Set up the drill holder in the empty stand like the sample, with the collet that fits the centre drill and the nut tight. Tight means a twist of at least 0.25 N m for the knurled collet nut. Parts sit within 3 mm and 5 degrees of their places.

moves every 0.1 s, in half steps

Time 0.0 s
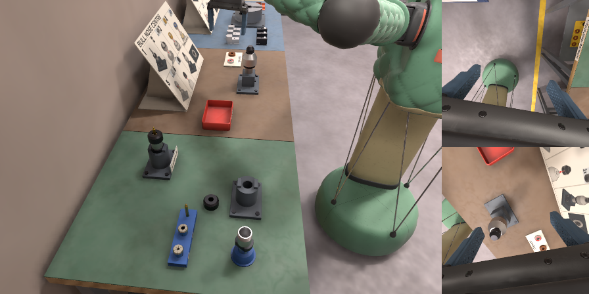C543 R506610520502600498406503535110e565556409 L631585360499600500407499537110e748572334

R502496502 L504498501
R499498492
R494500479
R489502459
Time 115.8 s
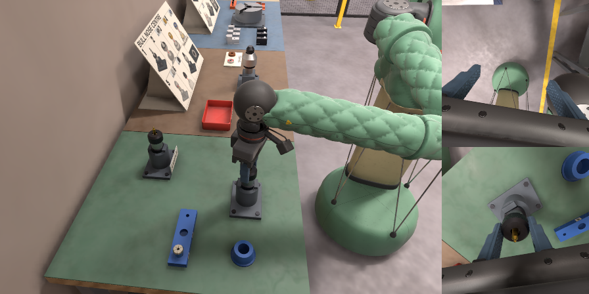C543 R512643377502600501449502414041e638611376 L667599347499600501407499537110e791568338

R501500504502578500500
R499500504500578498500
R498500502500568498500
R498500502500556500500
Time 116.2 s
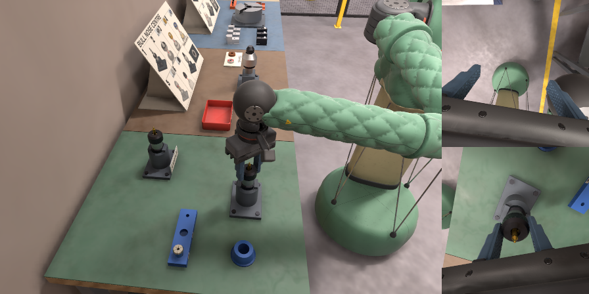C543 R513643378503600500412502453041e638610376 L667599347499600501407499537110e791568338

R498500502500542500500
R498500502500530500500
R499500504500516500500
hold
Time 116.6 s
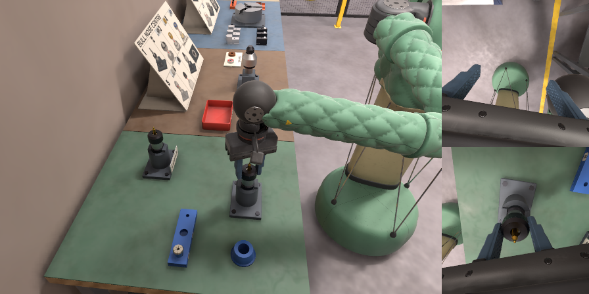C543 R513643378503600499403502475041e638609376 L667599347499600501407499537110e791568338

hold
R498500502500510500500
R500500502500522500500
R500500502500536500500
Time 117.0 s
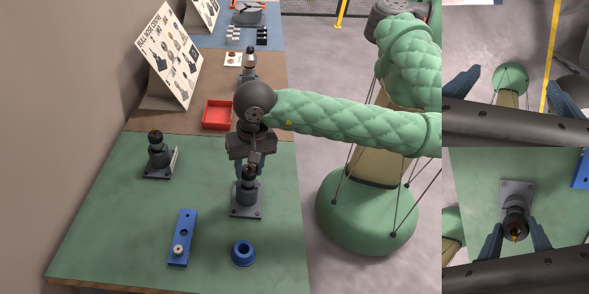C543 R513643378502600499402502483041e638609376 L667599347499600501407499537110e791568338

R500500502500546500500
R499500504500560500500
R499500504500570500500
R499500504500572500500
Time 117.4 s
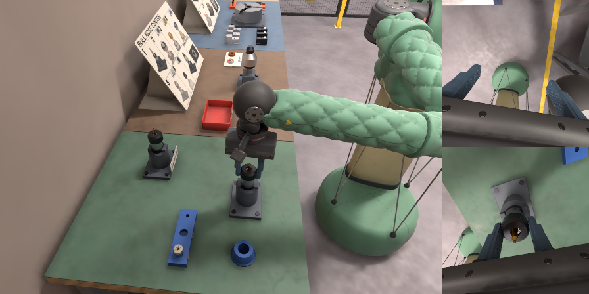C543 R514643379502600498403502526041e638608375 L667599347499600501407499537110e791568338

R498500502500572500500
R498500502500574500500
R498500502500572500500
R498500502500562500500
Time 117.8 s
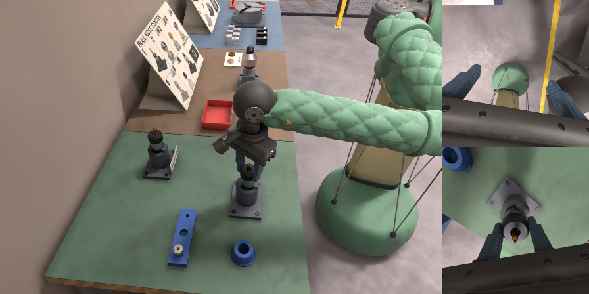C543 R515644379501600497431502573041e638607375 L667599347499600501407499537110e791568338

R498500502500552500500
R499500504500540500500
R499500504500528500500
R499500504500514500500
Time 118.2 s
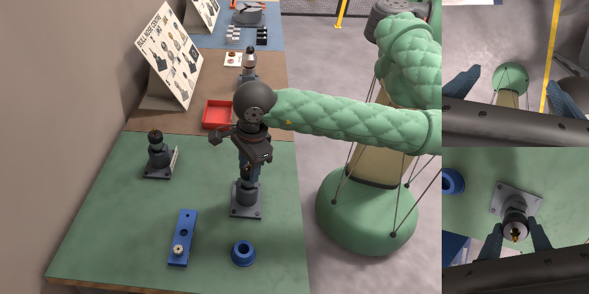C543 R516644378500600497457502590041e638607375 L667599347499600501407499537110e791568338

hold
hold
R499500504500500500515
hold
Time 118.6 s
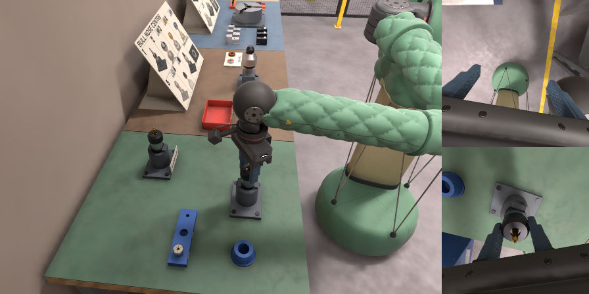C543 R516644378500600497459502591041e638606375 L667599347499600501407499537110e791568338

R499498504
hold
hold
hold
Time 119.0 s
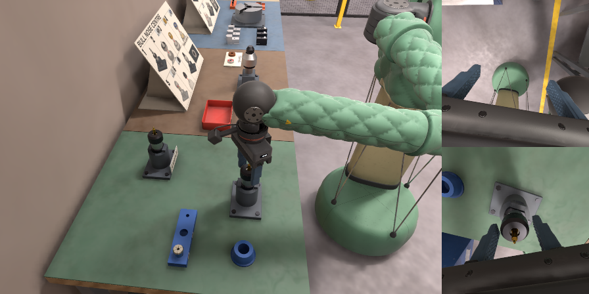C543 R516644378500600498459502591056e638607375 L667599347499600501407499537110e791568338

R498498502500496500500
R498498502500482500500
R498498502500466500500
R498498502500446500500
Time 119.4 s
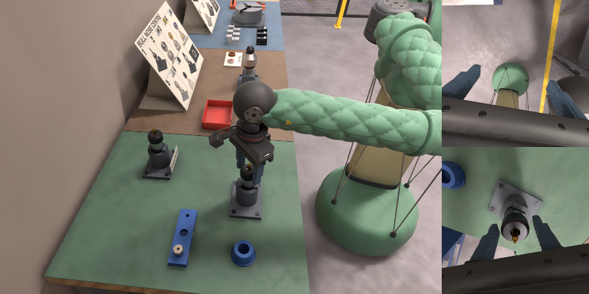C543 R515644379500600498443502582056e638607375 L667599347499600501407499537110e791568338

R498498502500428500500
R498498502500412500500
R501498504500406500500
R501500504500404500500
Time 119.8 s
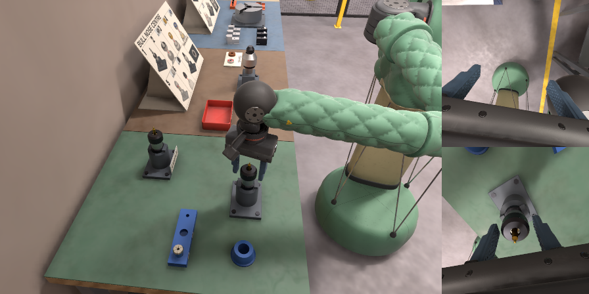C543 R514643379501600498405502530056e638608375 L667599347499600501407499537110e791568338

R498500502500400498500
R498498502500400498500
R499498504500402500500
R499498504500400500500
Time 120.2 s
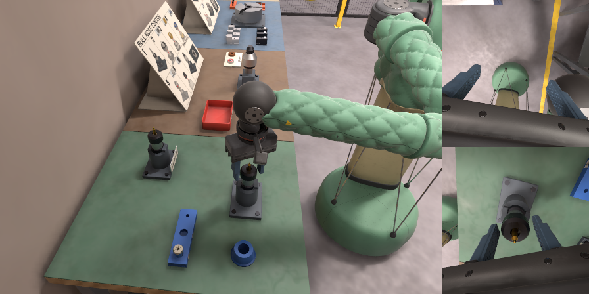C543 R513644378503600500410502457056e638609376 L667599347499600501407499537110e791568338

R498498502500402500500
R498498502500400500500
R500498502500400500500
R501498504500400500500
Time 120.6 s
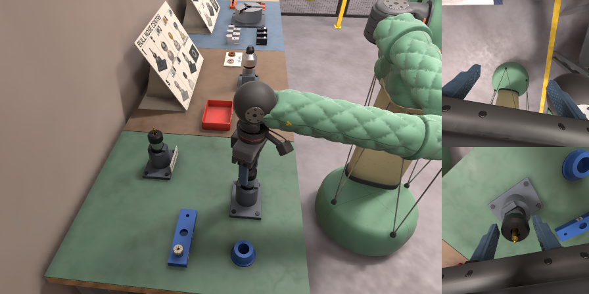C543 R512644376502600502463503407056e638611376 L667599347499600501407499537110e791568338

R499498504500402500500
R498498502500402498500
R498498502500402498500
R498498502500400500500
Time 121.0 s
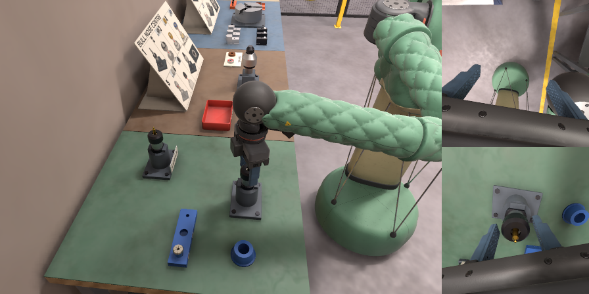C543 R513644375501600503536503407056e637613376 L667599347499600501407499537110e791568338

R498498502500400500500
R500498502500402500500
R501498504500402500500
R499498504500400498500
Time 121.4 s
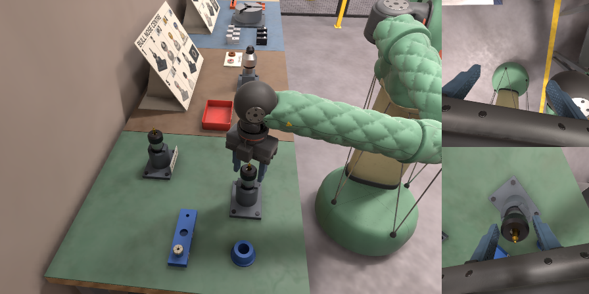C543 R515643375498600503590503456056e637615376 L667599347499600501407499537110e791568338

R498498502500404498500e489524504
R498500502500410500500
R498500502500420500500
R499496504500436500500
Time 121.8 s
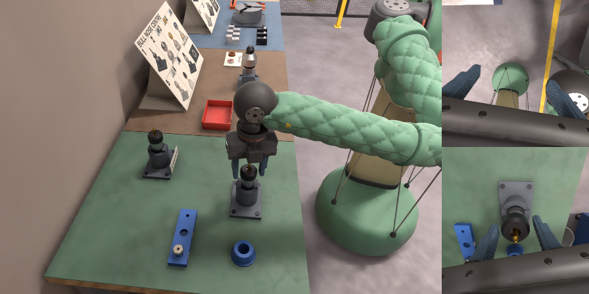C543 R516644375497600502598503518056e636619377 L667599347499600501407499537110e791568338

R501498504500456498500
R501500504500476498500
R498498502
hold
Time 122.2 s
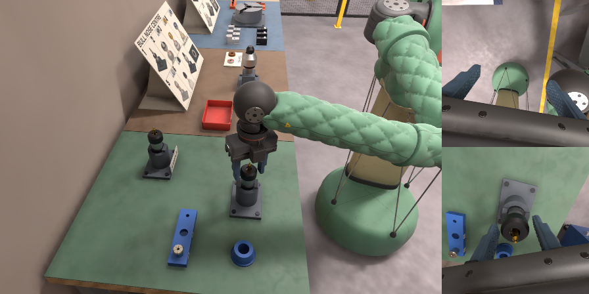C543 R516643375497600501594502533056e636619377 L667599347499600501407499537110e791568338

R498498502498500500493
hold
hold
R499498504500500500493
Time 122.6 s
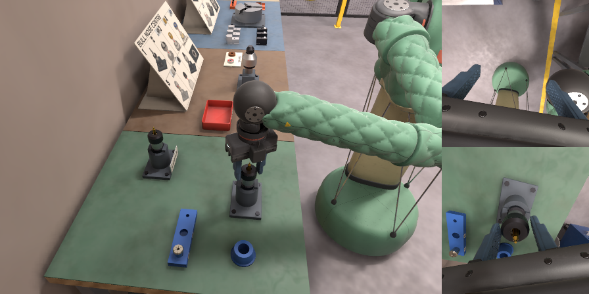C543 R516644375497600501594503534045e636619377 L667599347499600501407499537110e791568338

R499498504500500500493
R498498502500500500493
R498498502500500500493
hold
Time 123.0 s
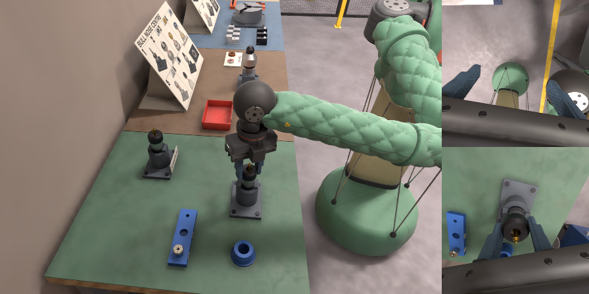C543 R516644375497600501594503534040e636619377 L667599347499600501407499537110e791568338

hold
R500498502500500500493
R500498502500500500504
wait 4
R498498502500510500500
R498500502500522500500
R498500502500534500500
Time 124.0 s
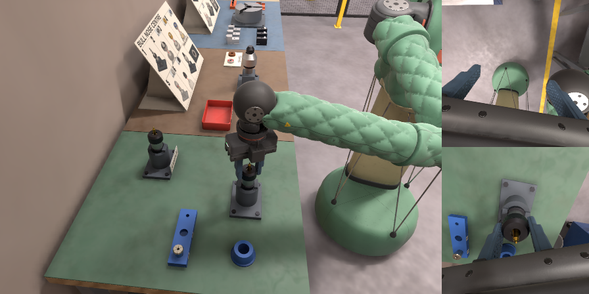C543 R516644375497600501597503526040e636619377 L667599347499600501407499537110e791568338

R498500502500544500500
R498500502500554500500
R498500502500562500500
R498500502500560500500
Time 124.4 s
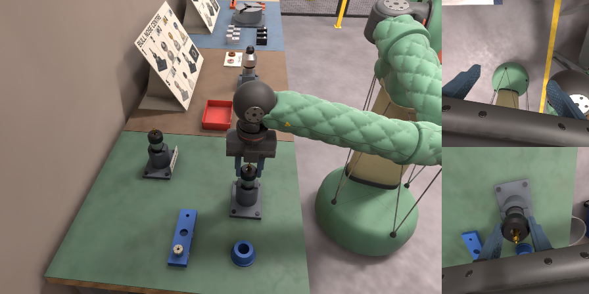C543 R515644375498600502599502487040e636617377 L667599347499600501407499537110e791568338

R498500502500550500500
R498500502500536500500
R498500502500526500500
R498500502500514500500
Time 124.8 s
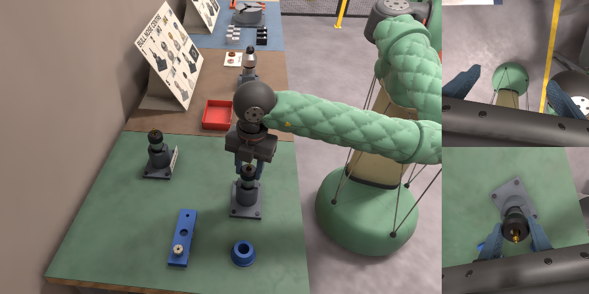C543 R515644375499600503591502459040e636616376 L667599347499600501407499537110e791568338

hold
hold
R498500502500510500500
R498500502500522500500
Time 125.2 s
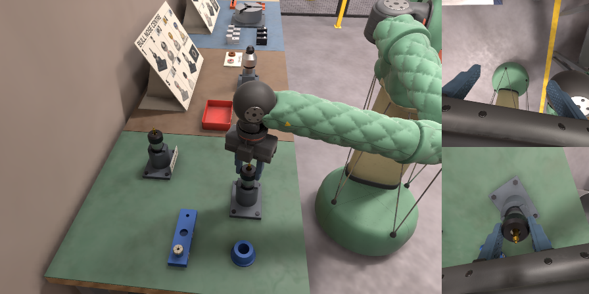C543 R514644375499600503589502454040e636616376 L667599347499600501407499537110e791568338

R498500502500532500500
R498500502500542500500
R498500502500554500500
R498500502500564500500
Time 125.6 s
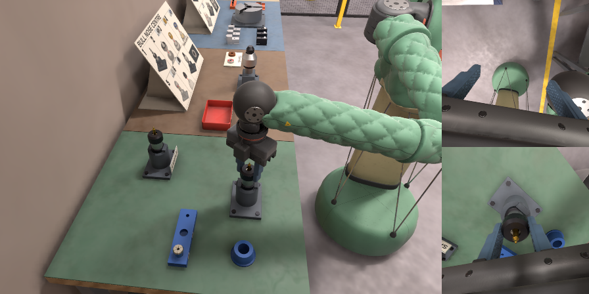C543 R514644375500600503570502429040e637615376 L667599347499600501407499537110e791568338

R498498502500558500500
R498498502500550500500
R498498502500538500500
R498498502500526500500
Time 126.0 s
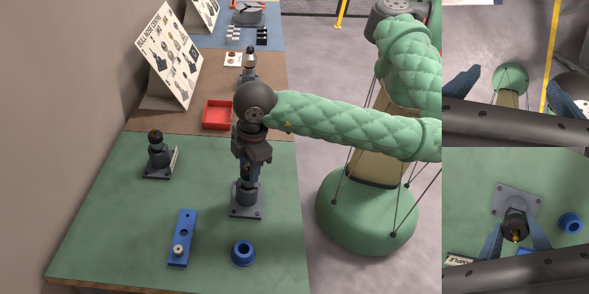C543 R513644375501600503539502408040e637614376 L667599347499600501407499537110e791568338

R498498502500514500500
hold
hold
R499498504500510500500
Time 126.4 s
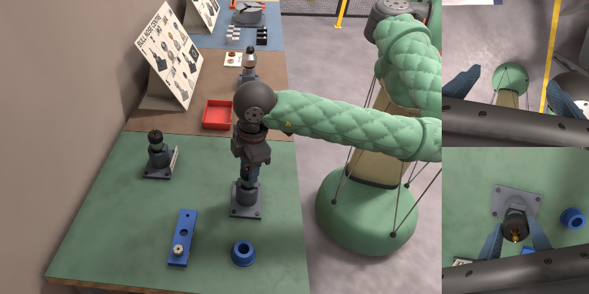C543 R513644375501600503533503406040e637613376 L667599347499600501407499537110e791568338

R499500504500522500500
R498500502500532500500
R498498502500542500500
R498498502500554500500
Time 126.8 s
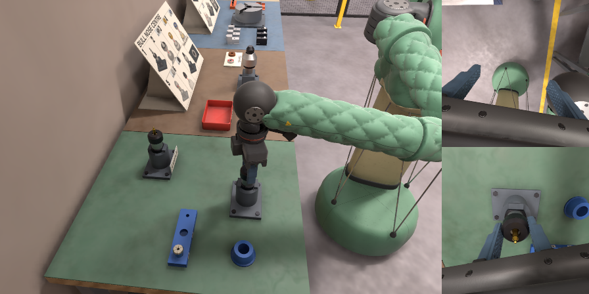C543 R513644375501600503511502401040e637613376 L667599347499600501407499537110e791568338

R498498502500564500500
R499498504500560500500
R499498504500548500500
R499498504500536500500
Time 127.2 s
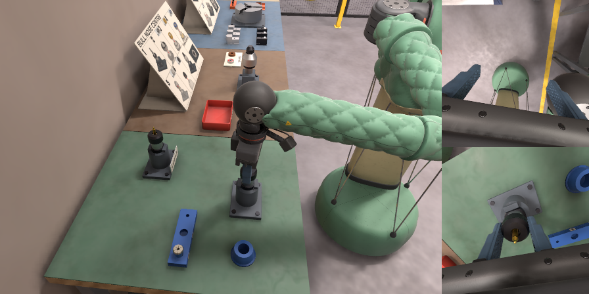C543 R512644376502600502468502405040e638612376 L667599347499600501407499537110e791568338

R499498504500526500500
R499498504500514500500
hold
hold
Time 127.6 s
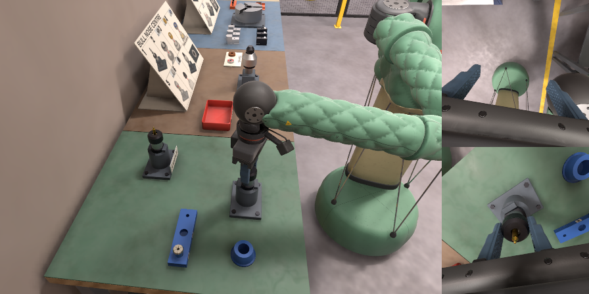C543 R512644376503600501457502410040e638611376 L667599347499600501407499537110e791568338

R499498504500510500500
R499498504500520500500
R499498504500532500500
R499498504500542500500
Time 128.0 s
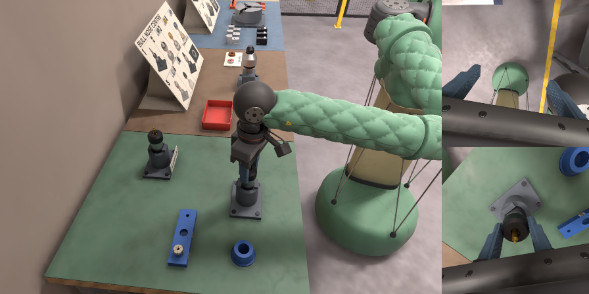C543 R512644377503600501444502417040e638611376 L667599347499600501407499537110e791568338

R499500504500554500500
R499500504500562500500
R499500504500558500500
R499500504500550500500
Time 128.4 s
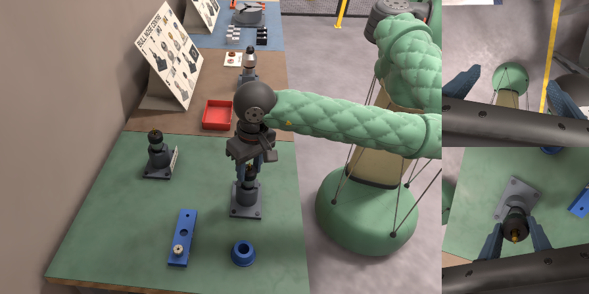C543 R513644377503600500415502447040e638610376 L667599347499600501407499537110e791568338

R499500504500538500500
R499500504500526500500
R499500504500514500500
hold
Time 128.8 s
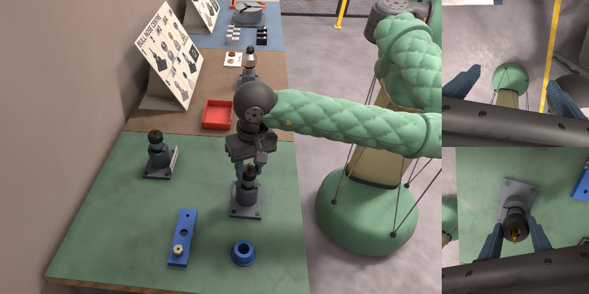C543 R513644378503600499406502467040e638609376 L667599347499600501407499537110e791568338

hold
R499500504500510500500
R499500504500520500500
R499500504500532500500
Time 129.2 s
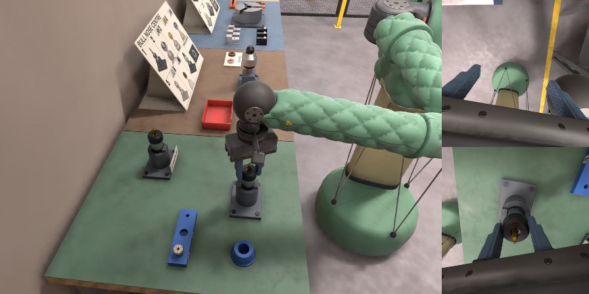C543 R513644378503600499403502474040e638609376 L667599347499600501407499537110e791568338

R499500504500542500500
R499500504500554500500
R499500504500562500500
R499500504500558500500
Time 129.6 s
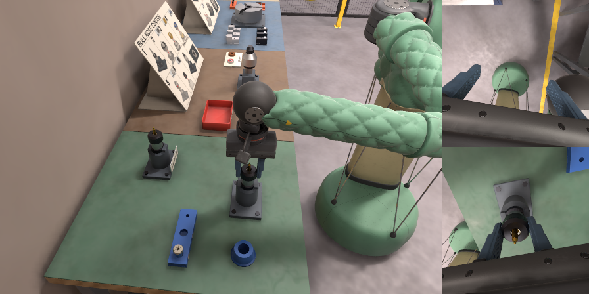C543 R514644378502600498401502513040e638608375 L667599347499600501407499537110e791568338

R499500504500550500500
R499500504500536500500
R499500504500528500500
hold
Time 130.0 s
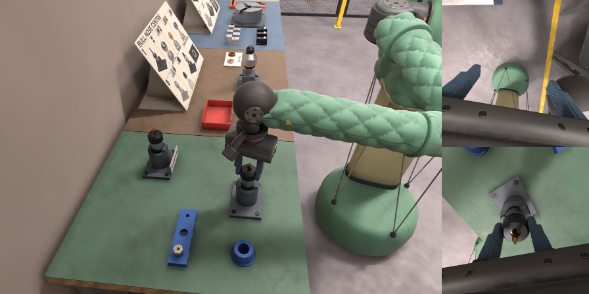C543 R514644378501600497409502542040e638608375 L667599347499600501407499537110e791568338

R499500504500504500500
hold
hold
R499500504500508500500
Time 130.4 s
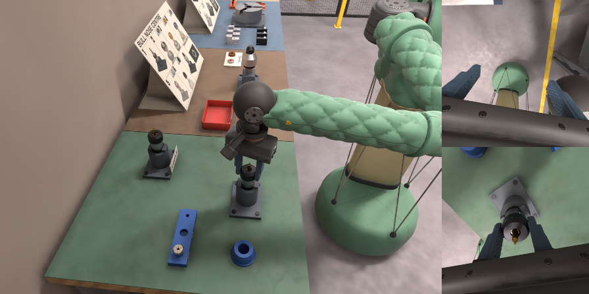C543 R514644378501600497410502544040e638608375 L667599347499600501407499537110e791568338

R499500504500518500500
R501500504500528500500
R501500504500536500500
R501500504500548500500
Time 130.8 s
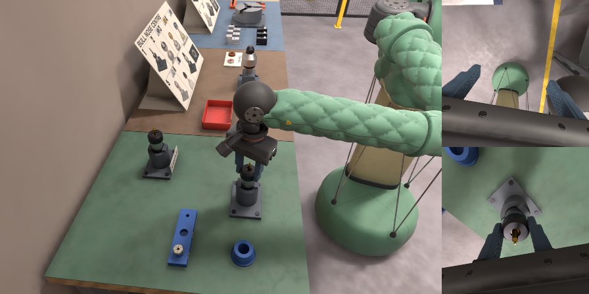C543 R514644378501600497421502561040e638607375 L666599347499600501407499537110e791568338

R501500504500556500500
R501500504500554500500
R501500504500546500500
R501500504500536500500
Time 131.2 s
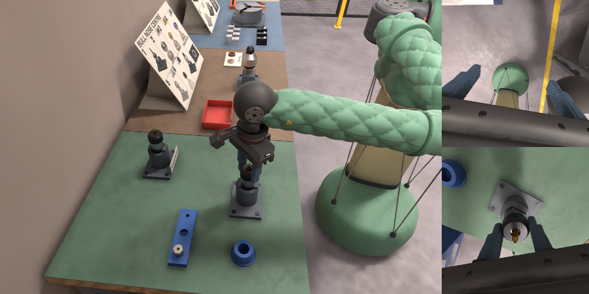C543 R515644378499600497448502585041e639607375 L667599347499600501407499537110e791568338

R499498504500526500500
R498498502500516500504
hold
hold
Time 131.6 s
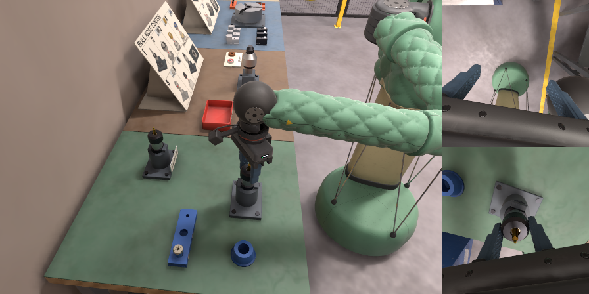C543 R516644378499600497458502591041e639607375 L667599347499600501407499537110e791568338

hold
hold
R496498503500502500490
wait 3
R498500502500506500500
R498500502500510500500
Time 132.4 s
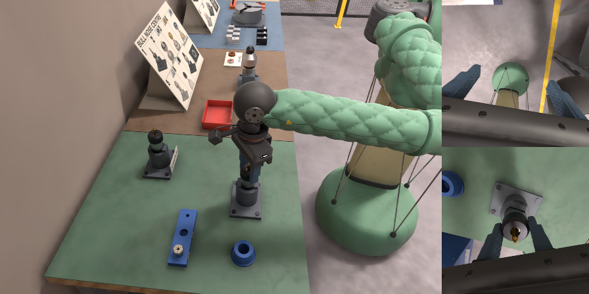C543 R516644378500600497459502591041e639607375 L667599347499600501407499537110e791568338

R496500503500514500500
R496500503500516500500
R499500504500518500500
R499500504500518502500
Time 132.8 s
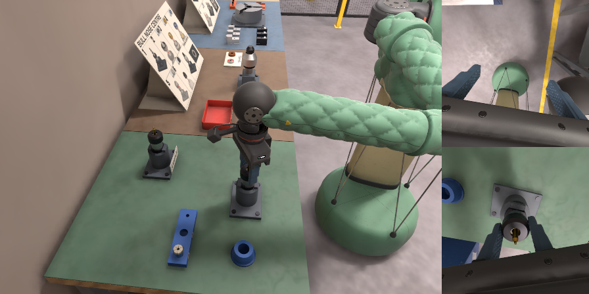C543 R516644378499600497468502595042e638606375 L667599347499600501407499537110e791568338

R499498504500516502500
R499498504500514500500
R499498504500512500500
R498498502500510500500
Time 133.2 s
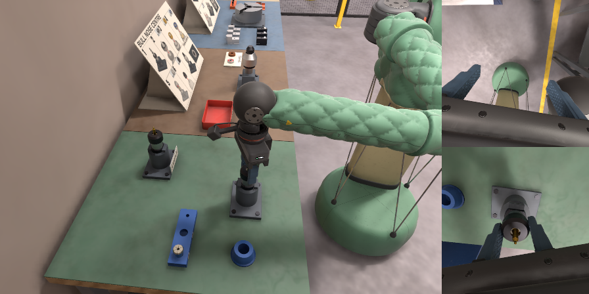C543 R516644378499600498476502597041e639606375 L667599347499600501407499537110e791568338

R498498502500508500500
hold
hold
R501498504500506500500
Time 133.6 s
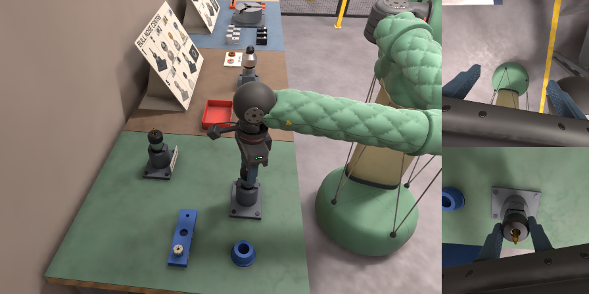C543 R516644378499600498478502598041e639606375 L667599347499600501407499537110e791568338

R501498504500510500500
R499498504500510500500
R499498504500512500500
R499498504500512500500
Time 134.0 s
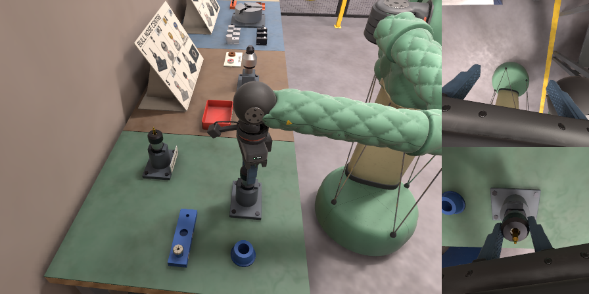C543 R516644378499600498486502599041e639606375 L667599347499600501407499537110e791568338

R498498502500512500500
R498498502500510500500
R498498502500508500500
hold
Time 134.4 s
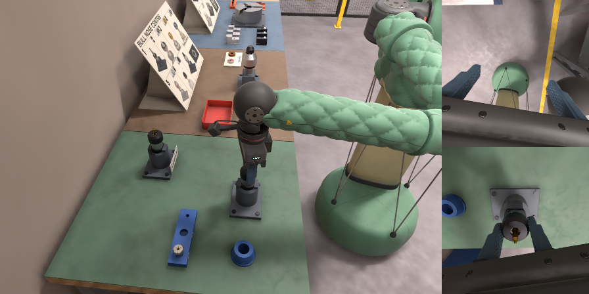C543 R516644378499600498490502599040e639606375 L667599347499600501407499537110e791568338

hold
R499498504500506500540
hold
hold
R498498502
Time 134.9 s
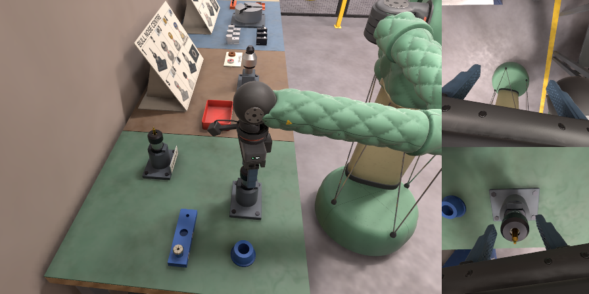C543 R516644378499600498492502600076e639606375 L667599347499600501407499537110e791568338

R498498502
hold
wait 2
R498496502500500500507
R498488502500498500500
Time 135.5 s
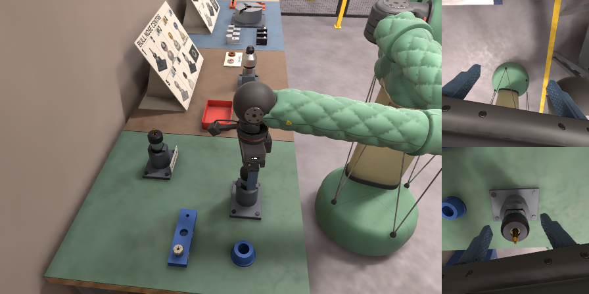C543 R516644378499600498493502600086e639606375 L667599347499600501407499537110e791568338

R499478504500498500516
R499466504500496500500
R499460504500494500500
R499472504e490520502
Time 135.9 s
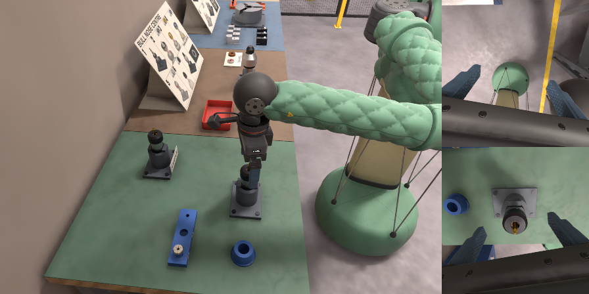C543 R516638378498600498490502599102e638603375 L667599347499600501407499537110e791568338

R499490504500498500500e480548503
R498500502e479564506
Re479566508
Re481564509
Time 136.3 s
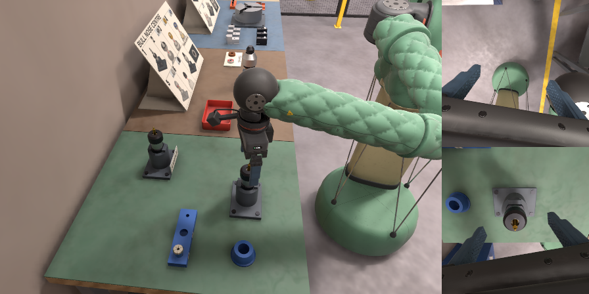C543 R516636378498600498489501599102e635614376 L666599347499600501407499537110e791568338

Re477558510
R499486504498496498508e472554511
R500464502498488498500e473526507
R505448505500482500500e482496501
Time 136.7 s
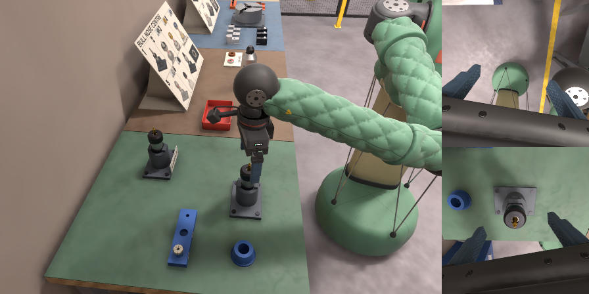C543 R516633378499600497484502599110e631623378 L667599347499600501407499537110e791568338

R516446511500478500500e500486498
R527452517500476500500e511482496
R536460520500474500500e523478494
R538466522500474500500e532478494
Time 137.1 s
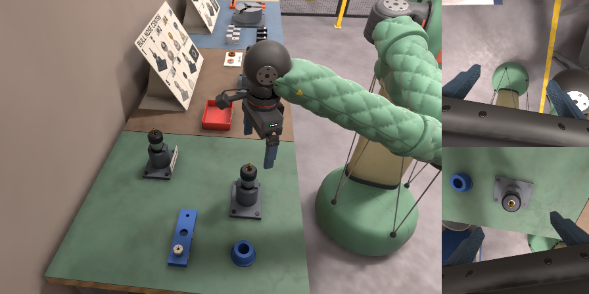C543 R521623381499600497467502594110e634618377 L667599347499600501407499537110e791568338

R538472520500476500500e532484496
R527480517500482498500e524492498
R512492510500490498500e508496499
R501496506
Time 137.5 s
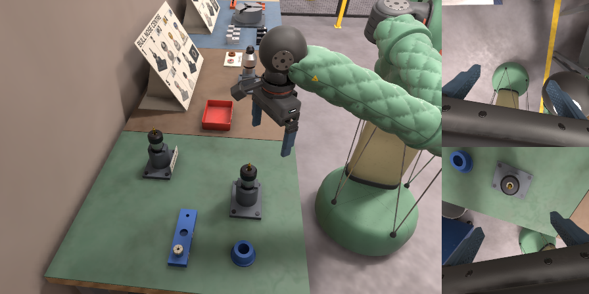C543 R527619384499600497455503589110e640615376 L667599347499600501407499537110e791568338

R498498502
hold
hold
hold
